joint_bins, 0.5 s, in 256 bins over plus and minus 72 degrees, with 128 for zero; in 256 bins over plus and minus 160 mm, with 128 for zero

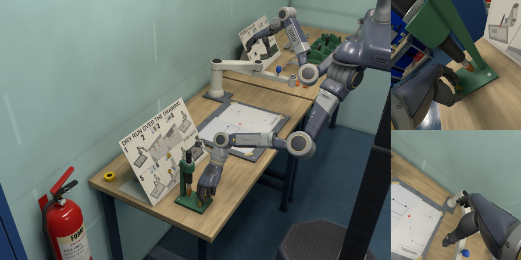R joints -36 60 43 96 -35 -99 -22, 565 -156 368, 0 0 -100, 100 0 0, 96, tips 15 -12 123, 21 106 124, 4 106 125, -13 107 122, -28 104 102. L joints 67 45 -77 57 6 -72 91, 452 558 39, 0 0 -100, -1 -100 0, 24, tips 15 -27 124, 24 -66 125, 6 -66 125, -10 -40 66, -21 -39 60. Torso joints 767. Base. Camera -138 1601 1161, 43 -71 -56, -85 -52 0

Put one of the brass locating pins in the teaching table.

128 128 128 128 128 128 128 255 128 128 128 128 128 128 128 128 128 128 128 128 128 128 128 128 128 128 127 128 129 128 17 128 121 128 128 134 128 128 136 128 128 128 128 128 128 128 128 128 128 128
